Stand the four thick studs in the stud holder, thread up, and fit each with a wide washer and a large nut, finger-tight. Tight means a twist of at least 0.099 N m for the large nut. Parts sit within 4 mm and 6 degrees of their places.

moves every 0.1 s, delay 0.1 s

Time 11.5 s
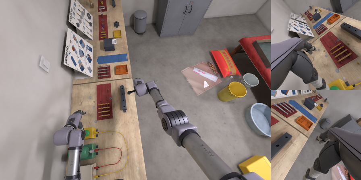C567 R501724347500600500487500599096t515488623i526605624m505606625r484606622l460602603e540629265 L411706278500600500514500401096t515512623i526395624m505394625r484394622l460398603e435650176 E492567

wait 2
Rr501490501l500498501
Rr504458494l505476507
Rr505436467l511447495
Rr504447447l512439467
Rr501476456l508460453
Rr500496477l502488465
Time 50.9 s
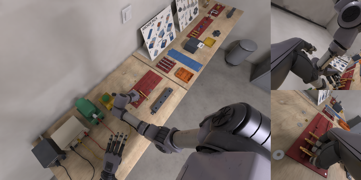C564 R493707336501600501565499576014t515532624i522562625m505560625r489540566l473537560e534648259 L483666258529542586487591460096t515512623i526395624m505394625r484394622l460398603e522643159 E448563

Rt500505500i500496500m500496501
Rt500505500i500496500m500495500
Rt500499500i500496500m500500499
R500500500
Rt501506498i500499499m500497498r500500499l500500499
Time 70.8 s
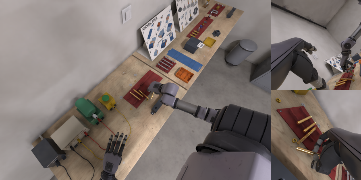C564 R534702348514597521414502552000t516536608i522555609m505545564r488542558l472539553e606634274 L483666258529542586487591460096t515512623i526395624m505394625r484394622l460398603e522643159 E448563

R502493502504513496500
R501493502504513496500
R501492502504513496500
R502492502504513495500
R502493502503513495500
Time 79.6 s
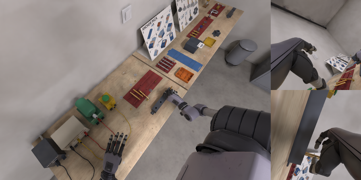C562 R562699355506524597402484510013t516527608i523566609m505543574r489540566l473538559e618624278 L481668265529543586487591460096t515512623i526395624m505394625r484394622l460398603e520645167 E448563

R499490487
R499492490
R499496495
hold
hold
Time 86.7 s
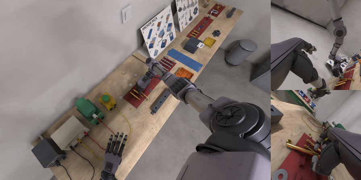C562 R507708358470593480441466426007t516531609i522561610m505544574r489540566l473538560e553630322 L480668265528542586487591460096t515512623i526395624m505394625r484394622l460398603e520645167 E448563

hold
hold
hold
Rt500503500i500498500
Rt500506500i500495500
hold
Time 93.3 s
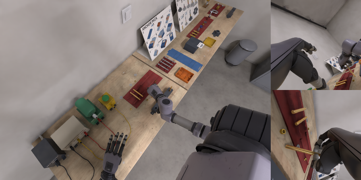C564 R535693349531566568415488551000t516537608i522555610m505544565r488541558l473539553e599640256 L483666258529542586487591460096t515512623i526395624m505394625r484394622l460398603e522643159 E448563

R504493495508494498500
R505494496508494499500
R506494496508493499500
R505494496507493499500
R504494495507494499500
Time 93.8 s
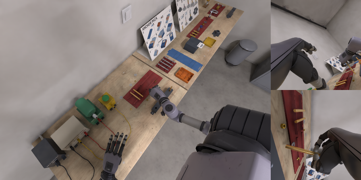C562 R535691354524553581409484538000t516537608i522555610m505544565r488541558l473539553e605637265 L481668265529542586487591460096t515512623i526395624m505394625r484394622l460398603e520645167 E448563

R504494495508494499500
R505494495508494499500t501503499i500495497m500501500r500501499l500501499
R506493496508494499500
R505493496508494498500
R505494496507494498500
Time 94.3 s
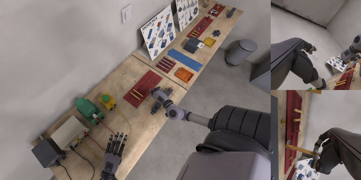C564 R539685345516540590405481525000t516536608i522555609m505545565r488542557l472540552e615629261 L483666258529542586487591460096t515512623i526395624m505394625r484394622l460398603e522643159 E448563

R505494495507494499500
R505494496508494499500
R506494496508494499500
R511496497506497499500
R518498498504499498500
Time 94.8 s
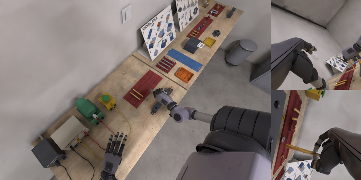C562 R540684350506526596403481512000t516536608i522555609m505545565r488542557l472540552e617626272 L481668265529542586487591460096t515512623i526395624m505394625r484394622l460398603e520645167 E448563

R521500498503500498500
R522500498503500499500
R522500498503500499500
R520500498502500499500
R512500499
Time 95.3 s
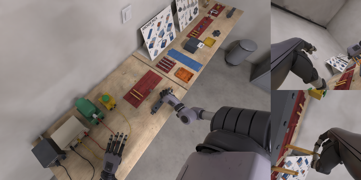C562 R551683349506521598402483510000t516536608i522555609m505545565r488542557l472540552e623619274 L481668265529542586487591460096t515512623i526395624m505394625r484394622l460398603e520645167 E448563

R504501500
R500501500501501500500
R500500500
hold
hold
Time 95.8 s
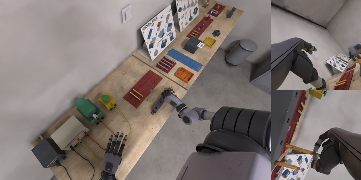C562 R553683348507520598402483511000t516536608i522555609m505545565r488542557l472540552e623618274 L481668265529543586487591460096t515512623i526395624m505394625r484394622l460398603e520645167 E448563

R500502500498500499500
R499503500497500499500
R499503500497500500500
R500503500497500500500
R500503500497500500500
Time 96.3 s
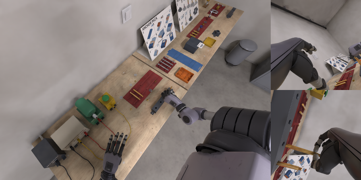C564 R555683341507524597402484511000t516536608i522555609m505545565r488542557l472540552e626616267 L483666258529542586487591460096t515512623i526395624m505394625r484394622l460398603e522643159 E448563

R500503500497500500500
hold
hold
hold
R499501500
R499503500
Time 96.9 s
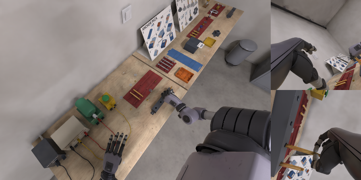C562 R553686348507527596402484512000t516536608i522555609m505545565r488542557l472540552e624617275 L481668265529542586487591460096t515512623i526395624m505394625r484394622l460398603e520645167 E448563

R499503500
R500503500
R500505500
R500507500
R499507500
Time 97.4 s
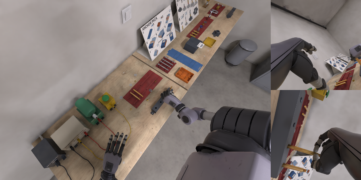C564 R555686341507527596402484512000t516536608i522555609m505545565r488542557l472540552e625617267 L483666258529542586487591460096t515512623i526395624m505394625r484394622l460398603e522643159 E448563

R499507500
R500507500499499499500
R500508499
R500508500500500500500
R500507500
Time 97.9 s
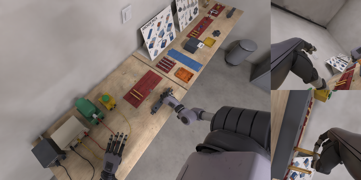C564 R555690341507527596402485511000t516536608i522555609m505545565r488542557l472540552e623619266 L483666258529542586487591460096t515512623i526395624m505394625r484394622l460398603e522643159 E448563

R500504500
hold
hold
Rt500502499i500496498
Rt500501500i500499500
Rt500499500i500501500
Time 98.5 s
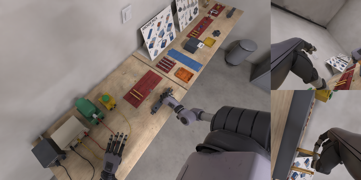C562 R553694348507527596402485512000t516536608i522555609m505545565r488542557l472540552e620623273 L481668265529542586487591460096t515512623i526395624m505394625r484394622l460398603e520645167 E448563

hold
Rt500499500i500502500
Rt500497500i500504500m500500502r500499502l500499502
Rt500495500i501506500m500499505r500499505l500499504
Rt500496500m500499507r500499505l500499505
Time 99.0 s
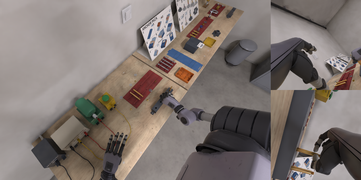C564 R555692341507527596402485512001t516535609i522557610m505545565r488542557l472540552e622621265 L483666258529542586487591460096t515512623i526395624m505394625r484394622l460398603e522643159 E448563

Rr500499506l500499505
Rm500500504r500499505
R500500499m500500503l500499502
R500499494
R500496487l500500501
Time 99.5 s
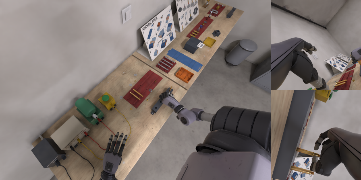C564 R555692341507527596402485512007t516531609i522562610m505544573r489540565l473538558e622621265 L483666258529542586487591460096t515512623i526395624m505394625r484394622l460398603e522643159 E448563

R499491481
R498487479
R499491487
R500497496
hold
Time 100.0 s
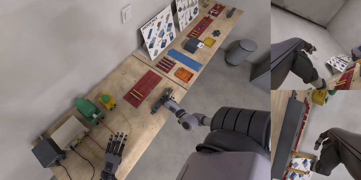C562 R552690340507527596402485512007t516531609i522562610m505543574r489540566l473538559e623620267 L481668265529542586487591460096t515512623i526395624m505394625r484394622l460398603e520645167 E448563

hold
R494497501494505500500
R487495503488510501500
R483494503486512501500
R483493503486512501500
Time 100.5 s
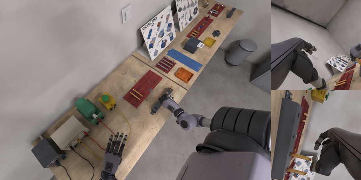C564 R552687333514536592403486520007t516531609i522562610m505543574r489540566l473538559e624619257 L483666258529542586487591460096t515512623i526395624m505394625r484394622l460398603e522643159 E448563

R484493503487512501500
R485493503487512501500
R485494504486511501500
R485494505486511501500
R485494504487512501500
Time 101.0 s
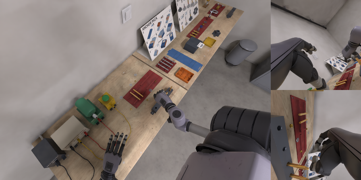C562 R542686342532559575411492544007t516531609i522562610m505543574r489540566l473538559e611631253 L481668265528543586487591460096t515512623i526395624m505394625r484394622l460398603e520645167 E448563

R485496503487510501500
R485499503486502501500
R485502505487493502500
R486503506487488503500
R486503506487488503500
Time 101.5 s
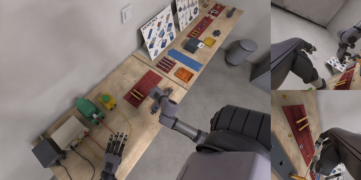C562 R534686343534576555414503551007t516531609i522562610m505543574r489540566l473538559e599640254 L481668265528543586487591460096t515512623i526395624m505394625r484394622l460398603e520645167 E448563

R485503506487488504500
R484503506487488504500
R484503506487487504500
R485504506487487504500
R485504505486487504500
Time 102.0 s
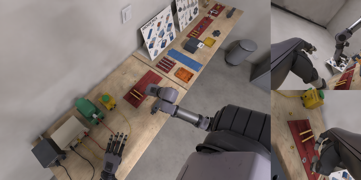C564 R527686339518589541404506528007t516531609i522562610m505543574r489540566l473538559e606635265 L483666258529542586487591460096t515512623i526395624m505394625r484394622l460398603e522643159 E448563

R484504506486488503500
R484505506486488503500
R485505506486488504500
R486505507486488504500
R485505507487487503500
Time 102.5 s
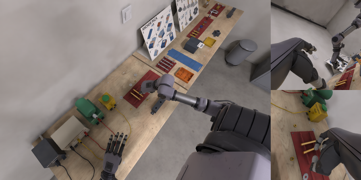C562 R516691348505598520400504503007t516531609i522562610m505543574r489540566l473538559e603632293 L481668265528542586487591460096t515512623i526395624m505394625r484394622l460398603e520645167 E448563

R483506505491486499500
R481508503495485494500
R480511500496484492500
R481512500497484491500
R481511500497484491500
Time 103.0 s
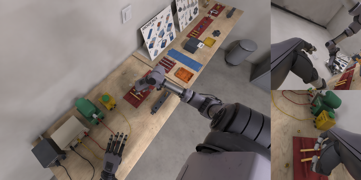C564 R509693343506600506403508475007t516531609i522562610m505543574r489540566l473538559e587637293 L483666258528543586487590460096t515512623i526395624m505394625r484394622l460398603e522643159 E448563

R482511500497484491500
R482511500497483491500
R482511501498483491500
R482511501498484491500
R483512500498485491500
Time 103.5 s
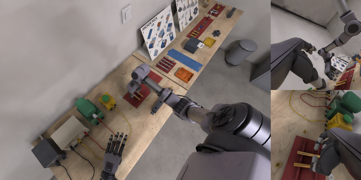C562 R497702350520598505419520446007t516531609i522562610m505543574r489540566l473538559e555644302 L481668265528543586487591460096t515512623i526395624m505394625r484394622l460398603e520645167 E448563

R492513501499491495500
R500515501
R505510501
R502503500
hold
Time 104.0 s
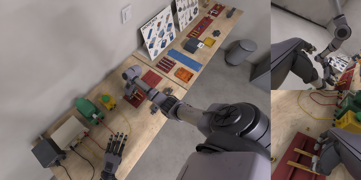C564 R496706343527596506429524434007t516531609i522562610m505543574r489540566l473538559e544641295 L483666258529542586487591460096t515512623i526395624m505394625r484394622l460398603e522643159 E448563

hold
R500503500
R500505501
R500506501
R501506501
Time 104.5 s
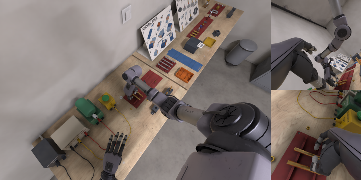C564 R496707343527596506429525434007t516531609i522562610m505543574r489540566l473538559e543641295 L483666258529542586487591460096t515512623i526395624m505394625r484394622l460398603e522643159 E448563

R501506501
R501506501
hold
hold
hold
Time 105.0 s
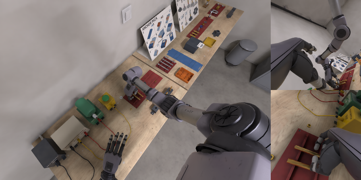C564 R496710344527596506429525434007t516531609i522562610m505543574r489540566l473538559e543640296 L483666258529542586487591460096t515512623i526395624m505394625r484394622l460398603e522643159 E448563

Rt500504500i500497500
Rt500505500i500495500
hold
Rt500503500i500495500
Rt500497500i500495500
Rt500497500i500495500
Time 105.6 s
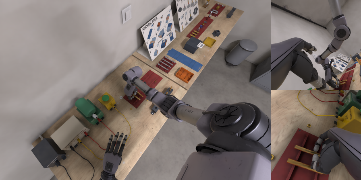C564 R497710344527596506429525434000t516535609i522557610m505543574r489540566l473538559e543640296 L483666258529542586487591460096t515512623i526395624m505394625r484394622l460398603e522643159 E448563

Rt500500499i500499499
Rt500505498i500498498m500500498r500500498l500500499
Rt500504498i500499498m500500497r500500497l500500497
Rt500503499m500500497
Ri500498499m500500497r500500497
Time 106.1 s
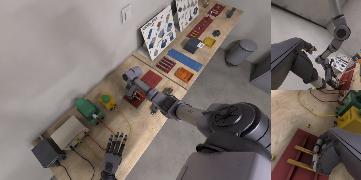C562 R494712351527596506429525434000t515535608i521554609m505544572r489540564l473538558e540642303 L481668265529542586487591460096t515512623i526395624m505394625r484394622l460398603e520645167 E448563

Rm500500497r500501498l500501498
Rr500501498
hold
hold
R501496500
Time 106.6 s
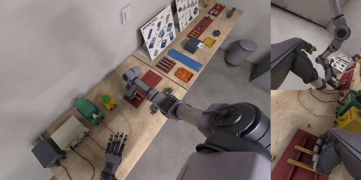C562 R494712351527596506429525434000t515535608i522554609m505544569r488541561l473539555e540642303 L481668265529542586487591460096t515512623i526395624m505394625r484394622l460398603e520645167 E448563

R501492499
R500491500
R499491500
R499490500
R501490500499501500500m500500499
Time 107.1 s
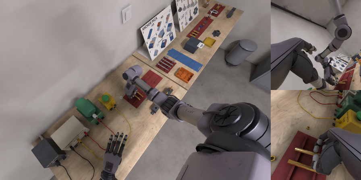C562 R494708351527596507429525434000t515535608i522554609m505544568r488541561l473539555e542643303 L481668265529542586487591460096t515512623i526395624m505394625r484394622l460398603e520645167 E448563

R503490501498507502500t501503499i500497498r500500499l500500499
R504490502497514504500
R505490502496517505500
R504490502496516506500t501504499m500500499
R502494501497510504500t500503499i500498500r500501499l500500499
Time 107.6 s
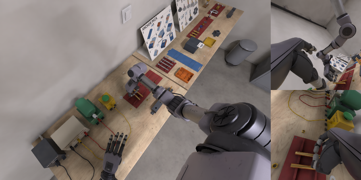C564 R498700344522598497416517449000t516537607i521552608m505544568r488541560l473539554e553641297 L483666258529542586487591460096t515512623i526395624m505394625r484394622l460398603e522643159 E448563

Rt500503499m500501498
Rt499501501i500500502m500500507r500499506l500499506
Rt500503501i500499501r500498507
R500501500500499500500t500498501i501505501m500500506r500499505l500499505
R499502498500494501500t500494500i501508500m500500502r500500502
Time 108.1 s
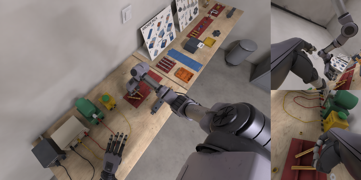C562 R496702351519598494413514453000t515539608i521551609m505543573r489540565l473538559e555643305 L481668265529542586487591460096t515512623i526395624m505394625r484394622l460398603e520645167 E448563

R498504496499488502500t500490501i501511500m500500501
R498505496499485503500t500492500i501509500
R498506496499485503500
R498506496499486502500
R498505495498485502500
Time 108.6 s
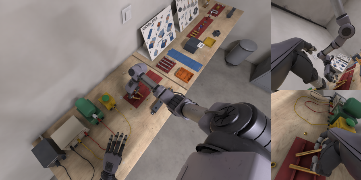C564 R497702342516599497425510434009t516530608i522564609m505543574r489540566l473538559e553640298 L483666258529542586487591460096t515512623i526395624m505394625r484394622l460398603e522643159 E448563

R498505495498485503500
R498506495499485503500
R498506496499486502500
R497505496499485502500
R498505496499485502500
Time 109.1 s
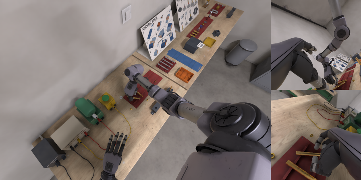C564 R496705339512599498446505416009t515529608i522564609m505543574r489540566l473538559e545639299 L483666258529542586487591460096t515512623i526395624m505394625r484394622l460398603e522643159 E448563

R498504497499487502500
R499503498499492501500
hold
R500500500500499500500
hold
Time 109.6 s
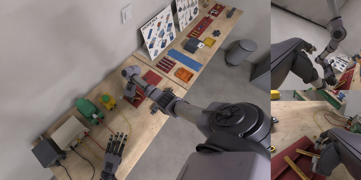C562 R493709346510600498460502408009t515529608i522564609m505543574r489540566l473538559e537639307 L481668265528542586487591460096t515512623i526395624m505394625r484394622l460398603e520645167 E448563

hold
hold
R501502500
R501505500
R501506500
R500506500
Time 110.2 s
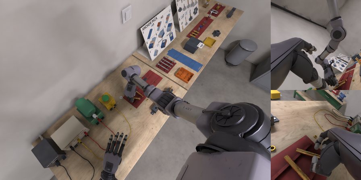C564 R495708338510600498461502408009t515529608i522564609m505543574r489540566l473538559e539637299 L483666258529542586487591460096t515512623i526395624m505394625r484394622l460398603e522643159 E448563

R500506500
R501506499
hold
hold
hold
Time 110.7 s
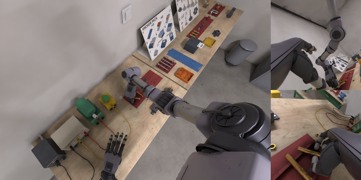C562 R493713346510600498461502408009t515529608i522564609m505543574r489540566l473538559e536639307 L481668265529542586487591460096t515512623i526395624m505394625r484394622l460398603e520645167 E448563

Rt500503500i500499500
Rt500506500i500496500
hold
Ri500495500
Rt500497500i500495500
R499501500
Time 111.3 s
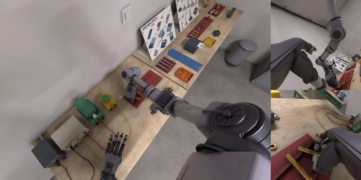C564 R496711338510600499461502408003t515534608i522560609m505543574r489540566l473538559e538637300 L483666258529542586487591460096t515512623i526395624m505394625r484394622l460398603e522643159 E448563

Ri499495500
Ri499495500
hold
Rt500503499i500499499
Rt501505499i500498498m500500497r500500498l500500498
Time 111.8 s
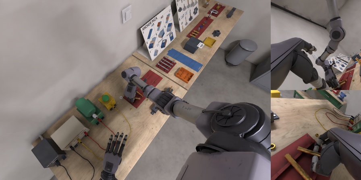C562 R493713346509600498461502408003t515531608i521554610m505543574r489540566l473538559e535639307 L481668265529543586487591460096t515512623i526395624m505394625r484394622l460398603e520645167 E448563

Ri500498498r500500497
Rm500500497l500500497
Rt500503499m500500497r500500497
Rm500500497r500500497l500500498
Rm500500497r500501498l500501498
